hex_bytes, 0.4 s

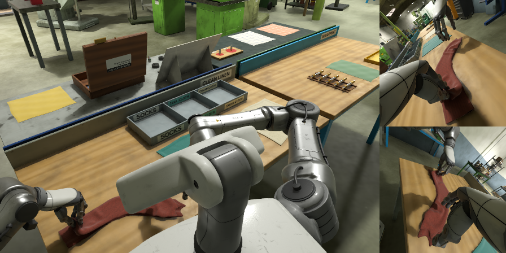R -76 684 580, -3 100 0, -99 -3 10, 85, tips 10 0 134, 25 101 135, 7 101 135, -11 102 131. L -360 713 513, 3 100 2, -71 4 -71, 1, tips 17 -39 136, 26 -55 136, 6 -57 136, -11 -51 132. Base. Camera 755, -1 58 82, 100 1 0

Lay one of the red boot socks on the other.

8008008008008008002E58008008008008008008008008008008008007FA7F5726800800800FFF800800800800800800800800800800800800800800800
